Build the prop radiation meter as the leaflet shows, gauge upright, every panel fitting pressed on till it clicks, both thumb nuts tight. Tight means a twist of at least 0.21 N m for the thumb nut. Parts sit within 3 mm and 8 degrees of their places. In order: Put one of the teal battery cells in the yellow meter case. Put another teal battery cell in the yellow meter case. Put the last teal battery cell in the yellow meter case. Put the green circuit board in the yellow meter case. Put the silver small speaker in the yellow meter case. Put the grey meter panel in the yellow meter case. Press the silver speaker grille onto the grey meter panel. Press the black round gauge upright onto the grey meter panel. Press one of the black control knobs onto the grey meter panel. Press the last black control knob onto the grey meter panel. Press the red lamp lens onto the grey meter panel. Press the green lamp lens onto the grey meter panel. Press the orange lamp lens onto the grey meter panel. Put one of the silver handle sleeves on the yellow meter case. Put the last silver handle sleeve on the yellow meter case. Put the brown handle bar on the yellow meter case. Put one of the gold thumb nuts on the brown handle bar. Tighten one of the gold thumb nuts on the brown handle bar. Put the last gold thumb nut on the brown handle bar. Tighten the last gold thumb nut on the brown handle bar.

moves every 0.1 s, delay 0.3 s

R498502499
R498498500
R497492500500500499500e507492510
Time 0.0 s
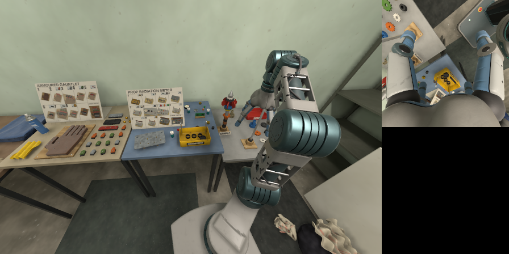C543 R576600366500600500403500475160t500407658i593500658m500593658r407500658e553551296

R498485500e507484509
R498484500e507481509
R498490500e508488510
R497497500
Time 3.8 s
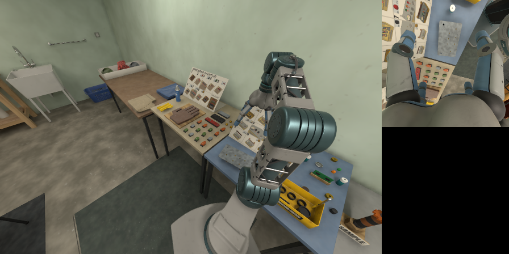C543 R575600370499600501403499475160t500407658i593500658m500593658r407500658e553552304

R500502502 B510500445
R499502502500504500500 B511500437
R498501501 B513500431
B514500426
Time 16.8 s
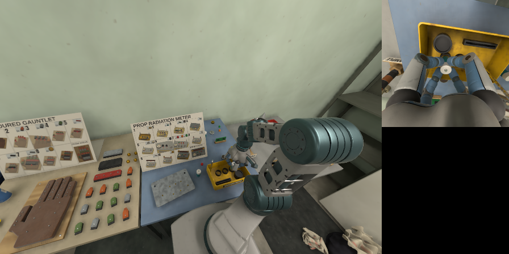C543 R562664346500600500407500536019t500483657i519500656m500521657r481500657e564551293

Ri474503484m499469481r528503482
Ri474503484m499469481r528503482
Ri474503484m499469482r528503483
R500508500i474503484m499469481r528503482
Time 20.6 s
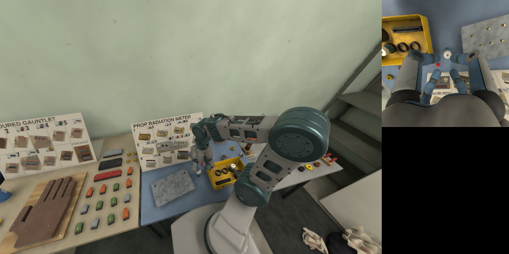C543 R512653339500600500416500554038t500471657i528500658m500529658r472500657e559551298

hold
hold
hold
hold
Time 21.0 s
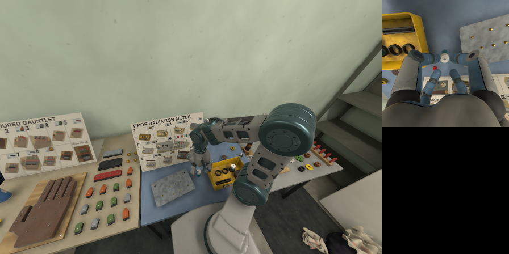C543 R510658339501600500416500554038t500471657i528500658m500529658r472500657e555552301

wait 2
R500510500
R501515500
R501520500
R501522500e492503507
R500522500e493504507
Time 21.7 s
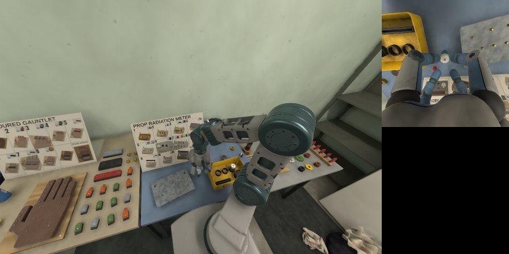C543 R510659339500600500416500554038t500471657i528500658m500529658r472500657e554552301

R500519500e493503506
R500516500
R500513500
R500510500
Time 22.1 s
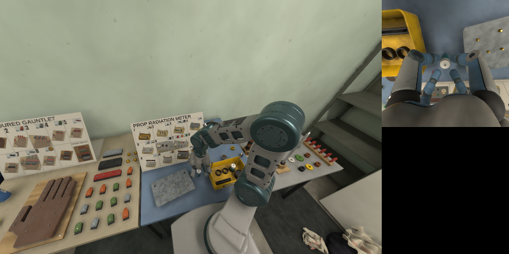C543 R511666339501600500416500554038t500471657i528500658m500529658r472500657e551552304

hold
R500505500
hold
hold
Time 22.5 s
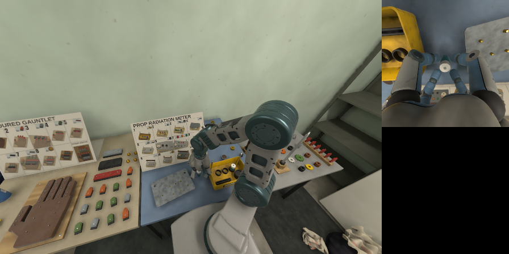C543 R511669339500600500416500554038t500471657i528500658m500529658r472500657e548553306

Rt500504501i494500500m500494500r504500501
hold
Rt500505500i494500500m500494500r505500500
Rt500506500i494500500m500494500r506500500
Rt500506500i494500500m500494500r506500500
Rt500506500i494500500m500494500r506500500
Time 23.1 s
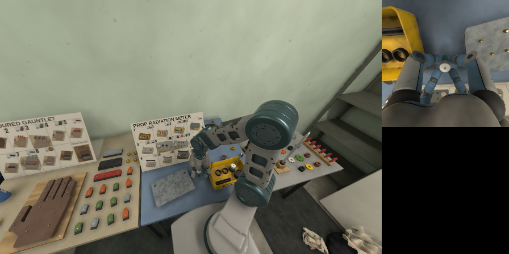C543 R511669339500600500416500554030t500475658i524500658m500524658r475500658e548553306

Rt500504498i494500497m500493497r506500497
Rt500511493i483500490m500482490r517500490
Rt500518489i473500483m500472482r527500483
Rt500520489i471500482m500470481r530500482
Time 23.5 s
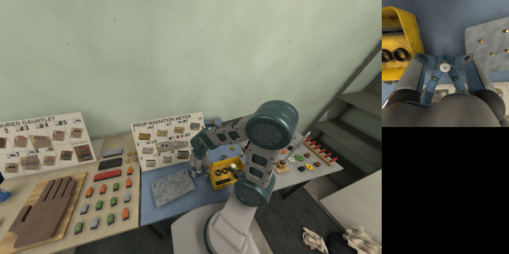C543 R511669339500600500416500554022t500479659i520500659m500521659r478500659e549553306

Rt500519490r529500483
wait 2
R500496501
R500487501
R502477501
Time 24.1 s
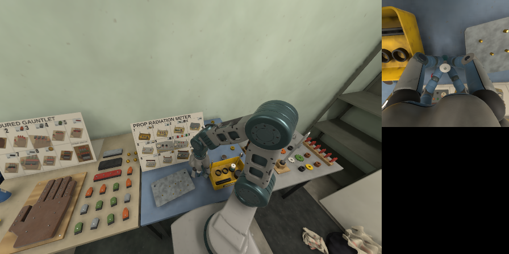C543 R511669339500600500416500554019t500481657i518500657m500519658r480500657e548553306

R502470502
R503462505
R506457509
R514459517
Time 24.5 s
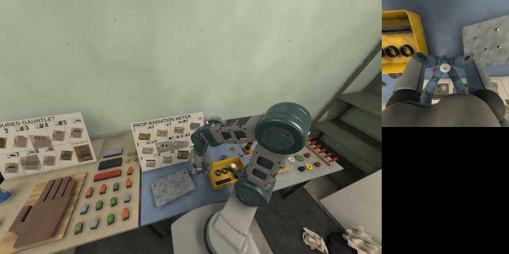C543 R511662339500600500416500554019t500481657i518500657m500519658r480500657e553552303

R523468524
R533485527
R541501526
R547513518
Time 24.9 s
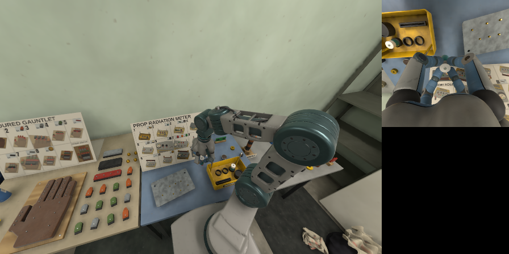C543 R515641345500600500416500554019t500481657i518500657m500519658r480500657e561552295

R547519506
R537526489
R524531476
R509534473
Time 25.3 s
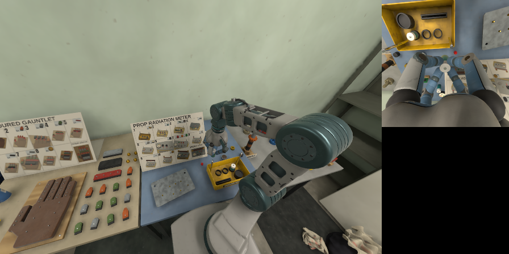C543 R533640353500600500416500554019t500481657i518500657m500519658r480500657e563551293

R500533477
R496528484
R496521490
R497513495
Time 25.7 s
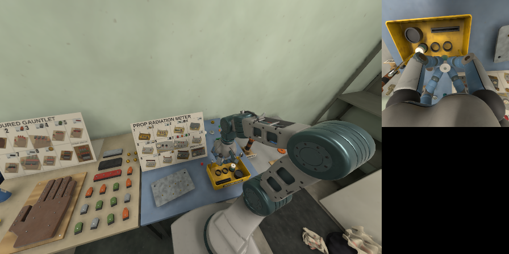C543 R541651344500600500416500554019t500481657i518500657m500519658r480500657e566552287

R499507498
hold
hold
hold
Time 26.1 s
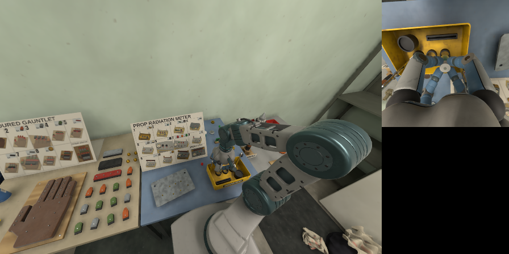C543 R540657341501600500416500554019t500481657i518500657m500519658r480500657e566552288

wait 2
R500511500
R501517499500500501500
R501519499t500518491i471500482m500470481
R502518500
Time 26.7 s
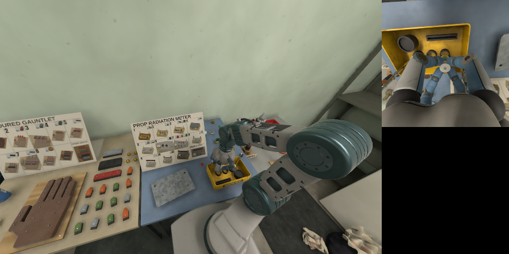C543 R540657341500600500416500554019t500481657i518500657m500519658r480500657e566552288

R501516500
R500514500
hold
R501511500
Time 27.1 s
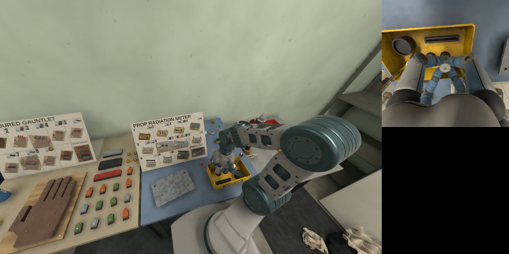C543 R540663340499600500416500554019t500481657i518500657m500519658r480500657e564551291

Rt500518490m500471481
hold
hold
R501508500
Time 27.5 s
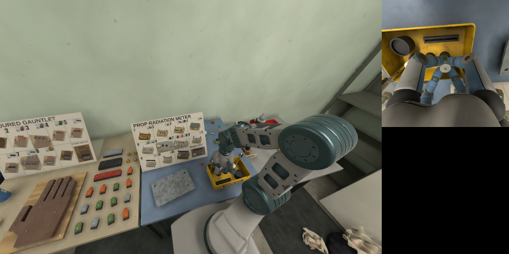C543 R540664341500600500416499554019t500481656i518500657m500519658r480500657e564551293

R501506500
R501505500
hold
R499505500
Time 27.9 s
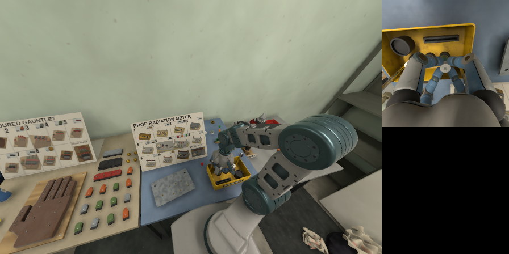C543 R540664341500600500416500554019t500481656i518500657m500519658r480500657e564551293

hold
R499506501e504501501
R500507501
R501509499
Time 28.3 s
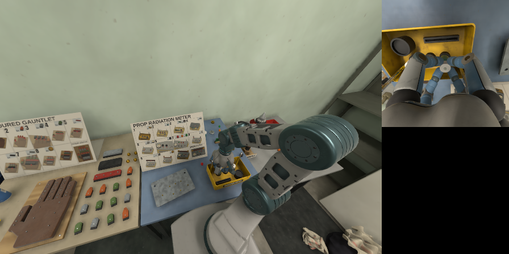C543 R540664341500600500416500554019t500481656i518500657m500519658r480500657e564551292

R499509501
hold
hold
R500505500
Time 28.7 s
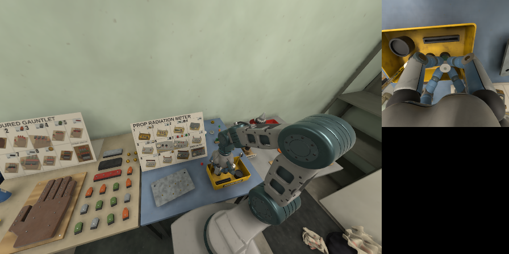C543 R540665341500600500416500554019t500481656i518500657m500519658r480500657e564552293

hold
hold
R500507500
R500510500
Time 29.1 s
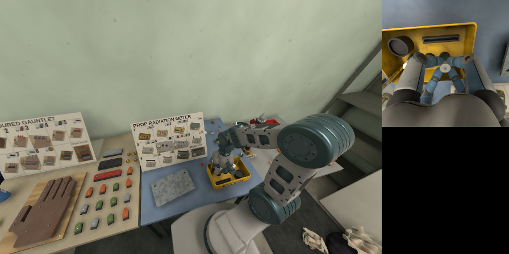C543 R540665341500600500416499554019t500481656i518500657m500519658r480500657e564552293

R500510499
R500509499e500503500
R500508500
hold
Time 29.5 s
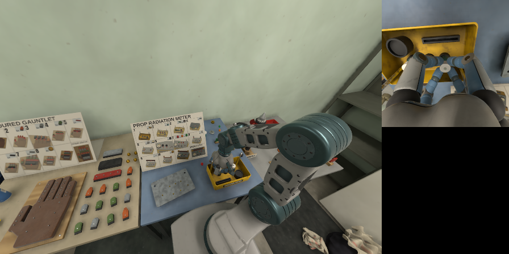C543 R540666341500600500416500554019t500481656i518500657m500519658r480500657e564552294

hold
R500505500t500514493i478500488m500478488r522500488
Rt500505498i492500497m500492497r508500497
R500504500t500499500i501500500m500501500r499500500
R500503500t500497500i503500500m500503500r497500500
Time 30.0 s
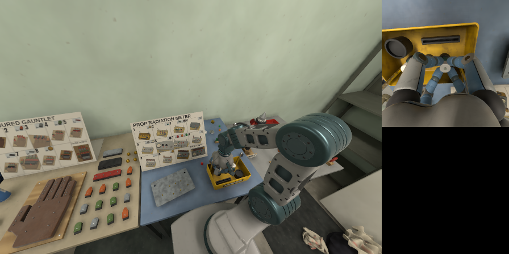C543 R540666341499600500416499554019t500481656i518500657m500519657r480500657e564552294

R500496500t500495499i505500499m500505499r495500499
R500487501t500492500i509500499m500509499r493500499
R504480509m500507500r495500500
R508477519500498500500t500497501i505500500m500504500
